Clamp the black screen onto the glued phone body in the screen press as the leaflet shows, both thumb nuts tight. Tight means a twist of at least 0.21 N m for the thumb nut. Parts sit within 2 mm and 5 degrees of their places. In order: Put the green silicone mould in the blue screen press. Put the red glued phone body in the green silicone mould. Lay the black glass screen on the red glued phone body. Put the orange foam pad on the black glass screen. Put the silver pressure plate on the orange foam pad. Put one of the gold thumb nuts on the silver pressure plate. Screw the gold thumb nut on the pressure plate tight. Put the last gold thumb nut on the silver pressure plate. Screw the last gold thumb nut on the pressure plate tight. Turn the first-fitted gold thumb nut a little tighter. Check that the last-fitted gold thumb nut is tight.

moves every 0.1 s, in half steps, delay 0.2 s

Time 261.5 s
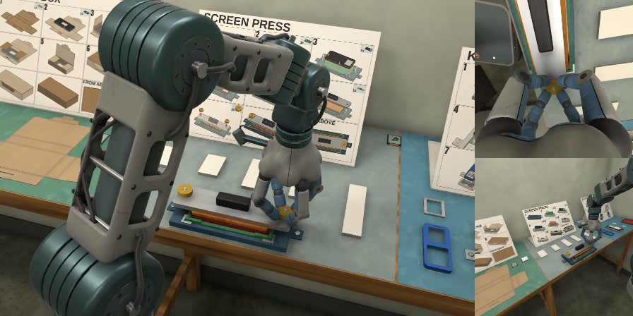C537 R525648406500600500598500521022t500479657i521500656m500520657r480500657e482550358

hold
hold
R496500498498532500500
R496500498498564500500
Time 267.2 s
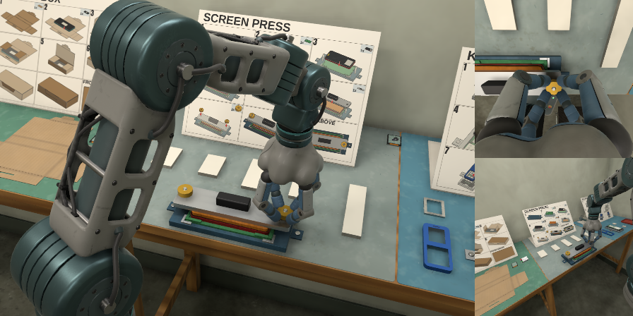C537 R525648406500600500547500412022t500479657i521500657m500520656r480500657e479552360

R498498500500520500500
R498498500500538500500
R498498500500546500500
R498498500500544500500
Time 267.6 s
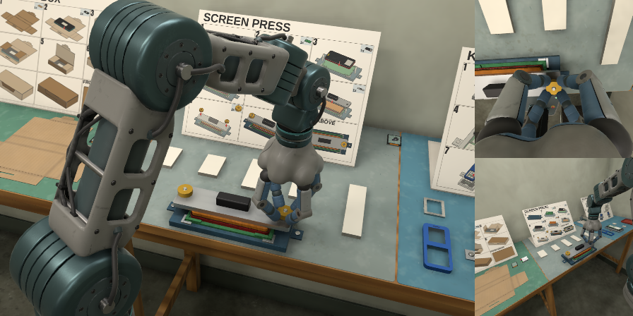C537 R525648406500600500535500406022t500479657i521500657m500520656r480500657e479552360

R498498500500528500500
hold
hold
hold
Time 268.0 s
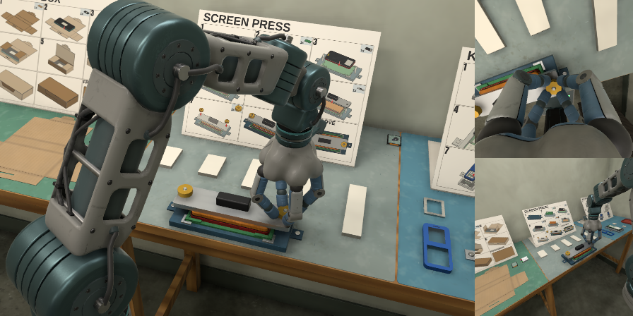C537 R525648406500600500514500401022t500479657i521500657m500520656r480500657e478552361

R498498500500520500500
R498498500500538500500
R498498500500546500500
R498498500500544500500
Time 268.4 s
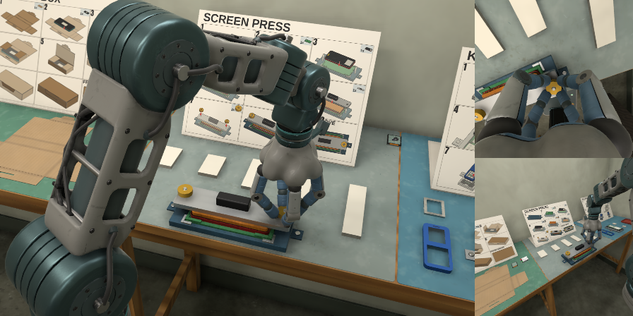C537 R525648406500600500500500400022t500479657i521500657m500520656r480500657e478552361

R498498500500528500500
hold
hold
hold
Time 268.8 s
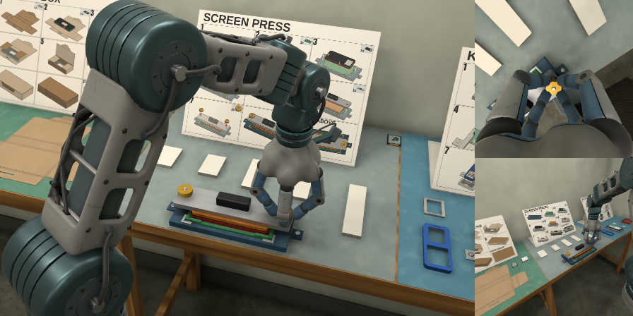C537 R525648406500600500480500402022t500479657i521500657m500520656r480500657e478552361

hold
hold
hold
hold
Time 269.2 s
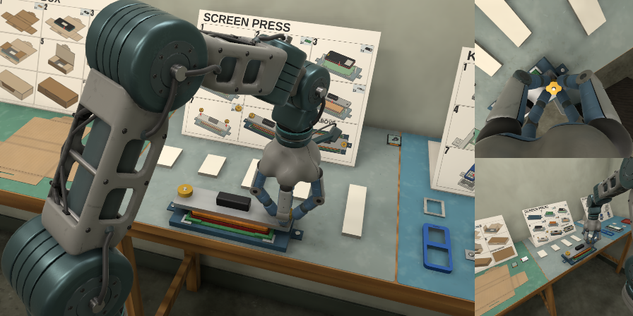C537 R525648406500600500480500402022t500479657i521500657m500520656r480500657e478552361

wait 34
Rt500509496i487501493m499486492r512501494
Rt500503499i495500498m500495498r504500498
Rt500499500i501500500m500501500r499500500
Rt500497500i503500500m500503500r497500500
Rt500496500i505500500m500505500r495500500
Rt500490500i510500500m500511500r489500500
Ri509500500r491500500
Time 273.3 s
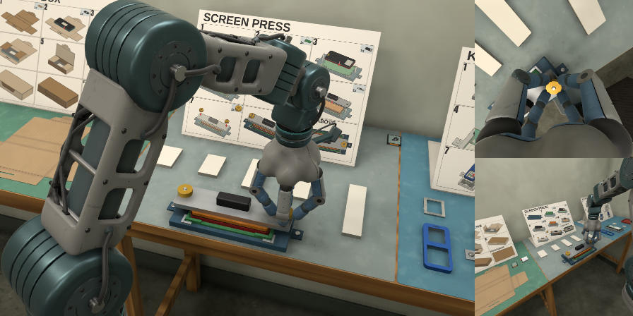C537 R525648406500600500480500402028t500476657i524500657m500523657r477500657e478552361

Rt500494500
Ri502500500
hold
hold
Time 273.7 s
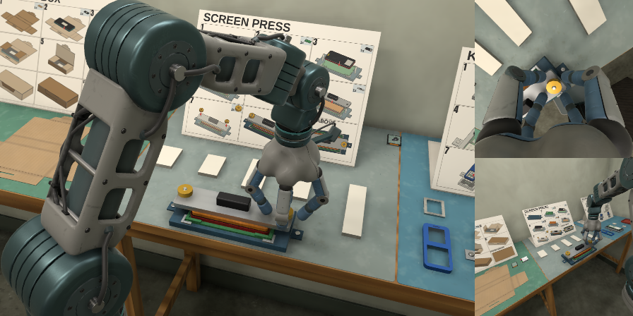C537 R525648406500600500480500402046t500467657i532500657m500532657r468500657e478552361

hold
R500490500500476500500
R500478502500448500500
R502476500500432500500
R500480500500426500500
R498480502500416500500
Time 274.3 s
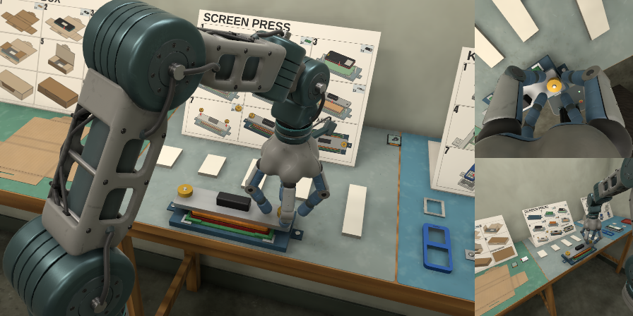C537 R525645407500600500505500400046t500467657i532500657m500532657r468500657e477551360

R494480501500406502500
R488484500500398502500e493494493
R484488502500394500500
R475492507500394500500
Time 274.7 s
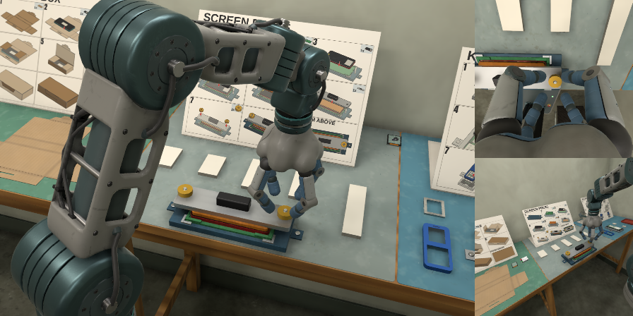C537 R523641407500600500572500430046t500467657i532500657m500532657r468500657e477550358

R471494508500394500500
R462496511500394500500
R452496514500396500500
R446498515498396502500
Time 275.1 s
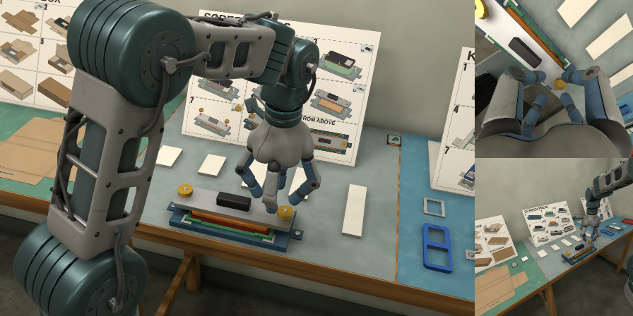C537 R518639408500600500600500493046t500467657i532500657m500532657r468500657e474548356

R443498517498394502500
R443498517500394500500
R446500515500394500500
R448500514500394500500
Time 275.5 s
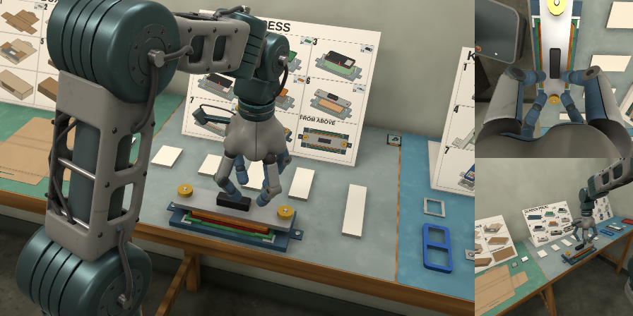C537 R506639412500600500575500566046t500467657i532500657m500532657r468500657e470547355

R448500516500394502500
R443498517500392502500
R441500517500392500500
R444502515500392500500
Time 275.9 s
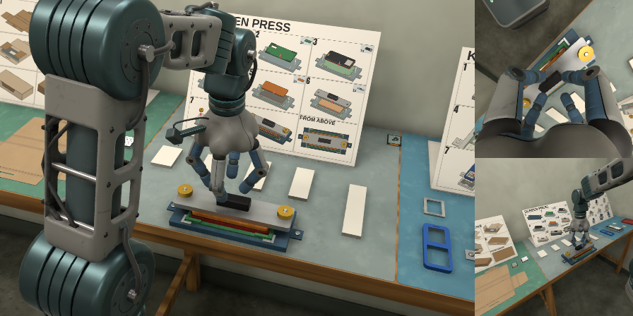C537 R495639415500600500506500600046t500467657i532500657m500532657r468500657e468546354

R446502515500392500500
R456504515500394500500
R466506512500396500500
R477510507500396502500
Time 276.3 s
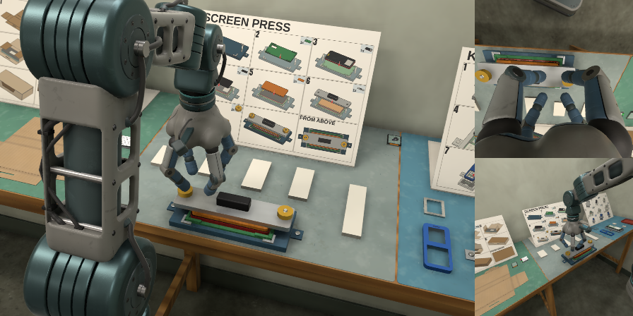C537 R483639419500600500431500573046t500467657i532500657m500532657r468500657e466546354

R485514504500396502500
R492518503500400500500
R494520503500404500500
R498520502500414500500
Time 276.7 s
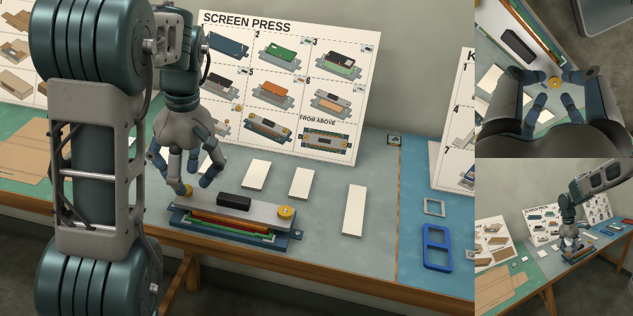C537 R478642420500600500400500504046t500467657i532500657m500532657r468500657e468547356

R500518500500422500500
R500516500500430500500
R500516500502440500500
R500512500502464500500
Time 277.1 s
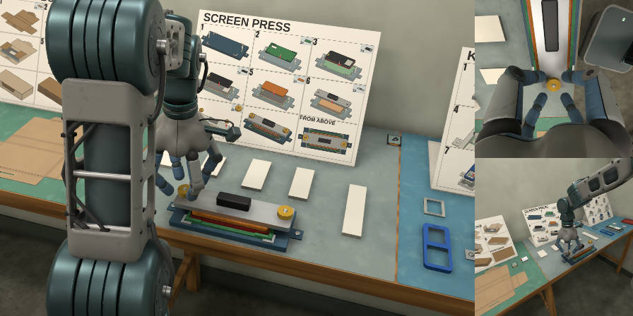C537 R478646420500600499417500444046t500467657i532500657m500532657r468500657e471548357

R500508500
R500504502500498500500
hold
hold
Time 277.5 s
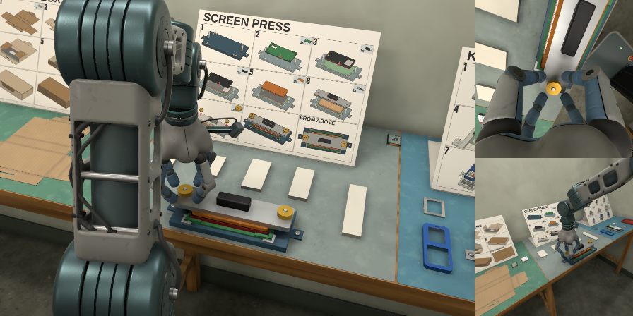C537 R478648421500600500431500427046t500467657i532500657m500532657r468500657e472548358

hold
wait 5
Rt500510500i491500500m500491500r509500500
Rt500512500i489500500m500490500r511500500
Rt500512500i489500500m500490500r511500500
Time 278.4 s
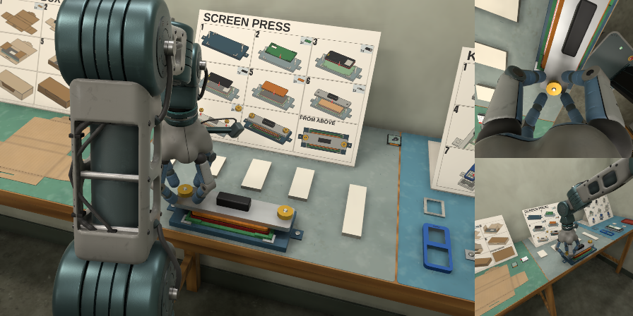C537 R478648421500600500432500427043t500469657i531500657m500531657r469500657e472548358

Rt500505500i496500500m500496500r504500500
Rt500501500i496500500m500496500
Rt500504498i495500498m500495498r505500498
Rt500508496i489500495m500489495r512500495
Rt500512494i483500491m500483491r519500491
hold
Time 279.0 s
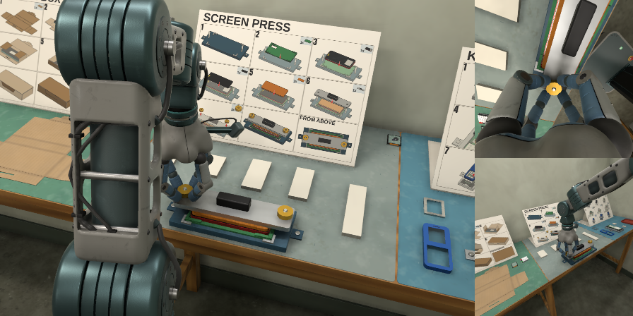C537 R478648421500600500432500427024t500479657i521500657m500522657r478500657e472548358

Rr517500491
hold
hold
R500498498500530500500
R500498498500558500500
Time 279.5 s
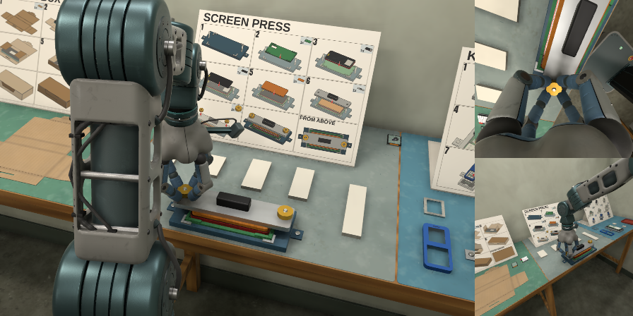C537 R478648421500600500431500427022t500480657i520500657m500521656r479500657e472548358

R500498498500570500500e484498502
R500498498500570500500
R498498498500570500500
R500500498500570500500
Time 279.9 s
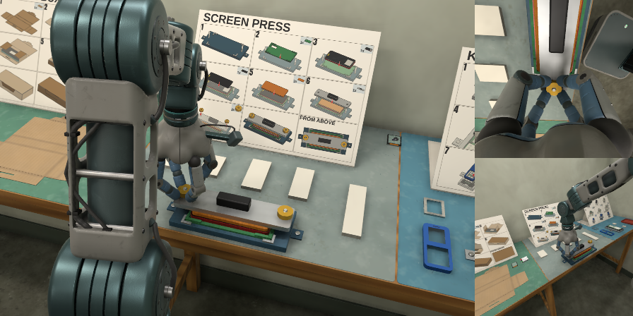C537 R478648421500600500408500460022t500480657i520500656m500521656r479500657e469548358

R500498500500570500500
R500498500500566500500
R500498498500540500500
R500498498500514500500
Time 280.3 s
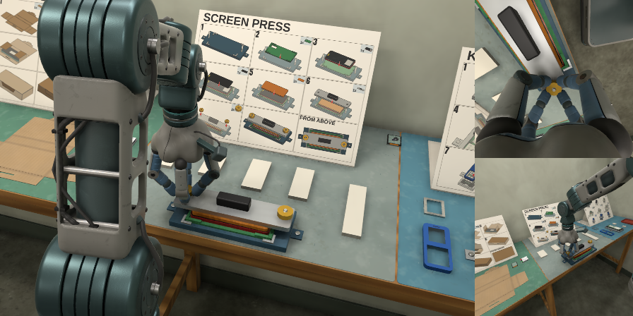C537 R478648421500600500401500511022t500480657i520500656m500521656r479500657e467548358

hold
hold
hold
R500498500498530500500
